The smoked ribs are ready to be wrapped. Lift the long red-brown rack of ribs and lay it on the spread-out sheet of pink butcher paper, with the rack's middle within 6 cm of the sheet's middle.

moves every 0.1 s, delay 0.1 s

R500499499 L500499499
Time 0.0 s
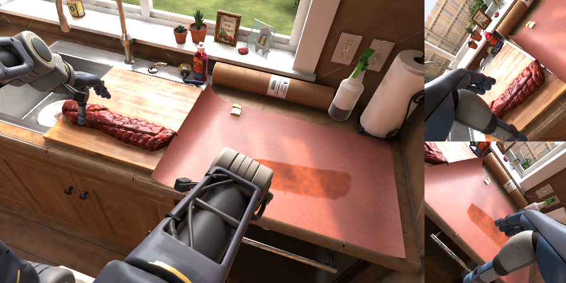C548 R519625328500600500531500595080t513490603i518589604m503590605r489590602e485547234 L437618380500600500469500405081t513510603i518411604m503411605r489410602e431543280

Lt500501500i500498500
Lt500507497i500492496m500495498r500498499
Lt500514493i500486492m500490494r500492496
Lt499517489i500481487m500482488r500488493
Lt500515488i500485489m500486490r500482487
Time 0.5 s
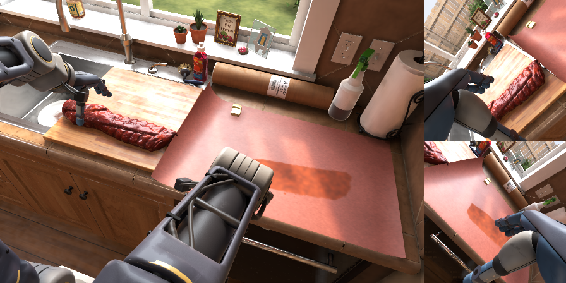C548 R519625328500600500531500595080t513490603i518589604m503590605r489590602e485547234 L437617380500600500469500405081t513519600i518404601m503404602r489406600e431543280

Lt499509491i500490491m500491493
Lt501504495i500495495m500494495r500492493
Lr500496497
hold
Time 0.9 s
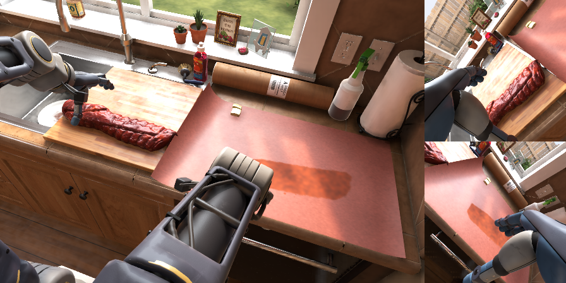C548 R519625328500600500531500595080t513490603i518589604m503590605r489590602e485547234 L437617380500600500469500405081t513531589i518390590m503391592r489390589e431543280

Rt500499500i500502500
Rt500493497i500508496m500505498r500502499
Rt500486493i500515492m500511494r500508496
Rt499483489i500519487m500518488r500512493
Rt498485488i500515489m500513490r500518487
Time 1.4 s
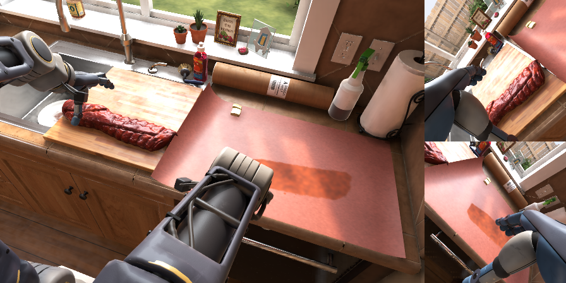C548 R519625328500600500531500595080t513484601i518594602m503594603r489592601e485547234 L437617380500600500469500405081t513531589i518390590m503389591r489389588e431543280

Rt499492492i500510491m500509493
Rt501496496m500506495
Rt502498498r500504497
Rt501499499
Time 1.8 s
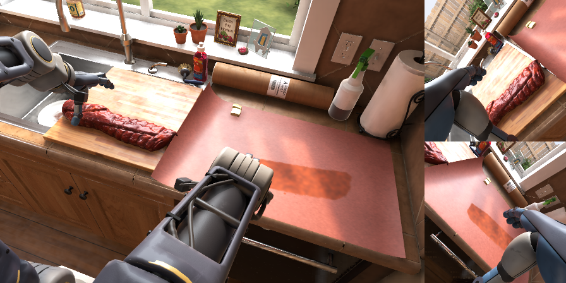C548 R519625328500600500531500595080t512470590i518610591m503608593r489609589e485547234 L437617380500600500469500405081t513531589i518390590m503389591r489389588e431543280

R496501503 L497501502
R490503511 L494504507
R484505520 L491508513
R479507527500501500500 L488511518500501500500
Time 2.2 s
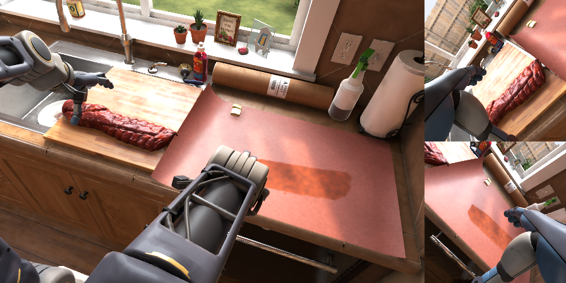C548 R517626331500600500531500595080t513469589i518610590m503611591r489611588e485546236 L436618382500600500469500405081t513531589i518390590m503389591r489389588e431543282

R473509533 L484513522
R469511538500501500500 L482515526
R469511539e507496541 L482515526500501500500
R471510537e515497539 L483514524
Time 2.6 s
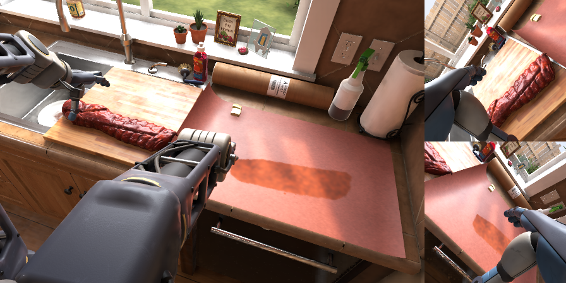C548 R507630344500600499532501595080t513469589i518610590m503611591r489611588e484544250 L430624391500600500468500405081t513531589i518390590m503389591r489389588e432544295

R471510534501501500500e524498538 L485513522501501500500
R473508531 L486512521
R475506530501501501500 L486511520
R475507531e543509545 L486511520500501500500
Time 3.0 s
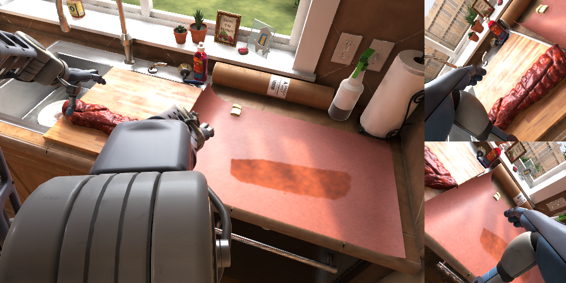C548 R495634360501600499533501594080t513469589i518610590m503611591r489611588e495543266 L423630401500600500467500406081t513531589i518390590m503389591r489389588e431547308

R471509536501501500500e532515554 L484514523
R467511540e519520559 L482516527
R467512542501501500500e510524560 L481516528501501500500
R467512542 L481516528
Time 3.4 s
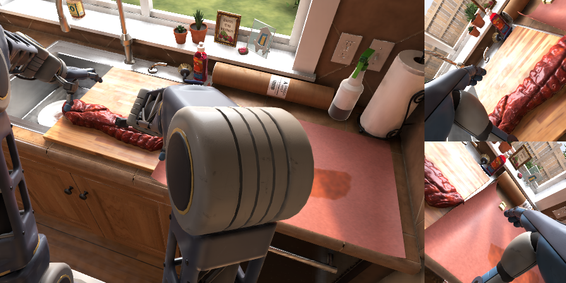C548 R483638375500600499534501594080t513469589i518610590m503611591r489611588e509549289 L416636412500600499466500406081t513531589i518390590m503389591r489389588e429553320

R467511542501501500500 L481517528500501500500
R467512542 L482519527500501500500
R467513542500501500500 L482520526
R467515541500501500500 L483522525501501500500
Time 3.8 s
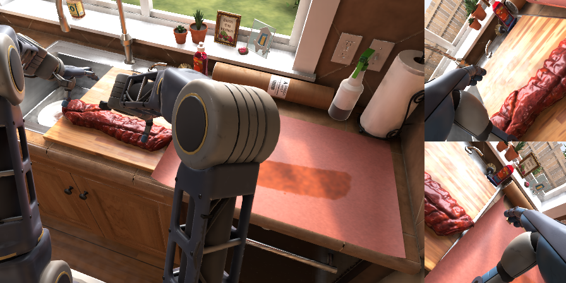C548 R469644394500600500536500593080t513469589i518610590m503611591r489611588e508561311 L408644424500600499464499407081t513531589i518390590m503389591r489389588e424562334

R468520539501501500500e479539541 L484524524
R471524536501501500500 L485524521500501500500
R477526530 L489523518
R482525522 L491520513
